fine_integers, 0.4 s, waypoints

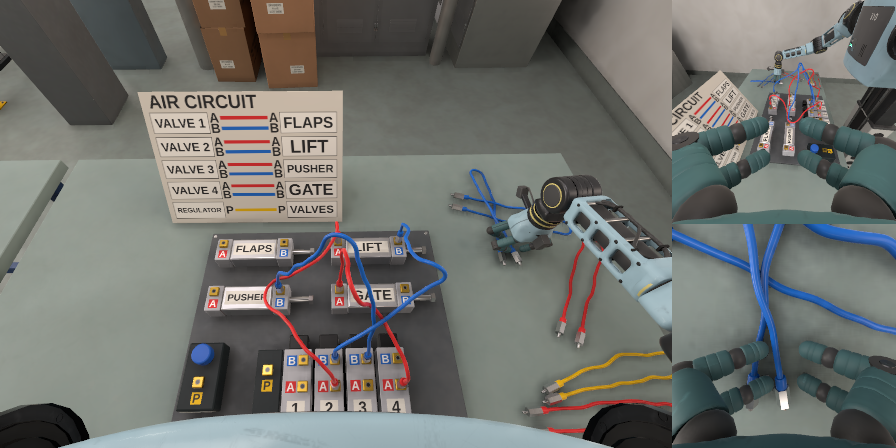R 490 -415 815, 8 2 -100, 7 -100 -1, 25, tips 19 -21 109, 19 21 109, -19 21 109, -19 -18 106. L 346 417 1222, 9 -94 -34, -99 -10 1, 25, tips 19 21 109, 19 -21 109, -19 -21 109, -19 21 109. Base. Head 0 57. Camera 120 1 1480, 54 0 -84, 0 -100 0
48988,-41501,81525,-31245,-1070,-1278,2543,1859,-2088,10923,1857,2075,10914,-1857,2071,10912,-1857,-1803,10648,34569,41714,122185,15498,-13907,10811,2530,1857,2064,10908,1857,-2086,10919,-1857,-2118,10887,-1857,2133,10901,0,0,0,0,9966

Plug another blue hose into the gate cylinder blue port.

48974,-41382,80970,-31332,-1048,-1329,1616,1859,-1591,10932,1857,1575,10914,-1857,1571,10912,-1857,-1690,11035,34653,41680,122199,15502,-13908,10809,2544,1857,2103,10917,1857,-2091,10927,-1857,-2137,10884,-1857,2135,10921,-6,4,1,-22,9956
